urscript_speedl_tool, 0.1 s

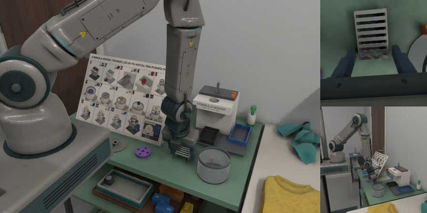R 78 555 693, 14 95 27, 89 0 -46, 63. Base. Camera 582, 0 47 88, 100 0 0

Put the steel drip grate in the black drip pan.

speedl(in_tool([-0.006, -0.001, -0.001, 0.00, 0.00, 0.00]), a=5)
rq_move(122)
set_base([0.000, 0.000, 0.00])
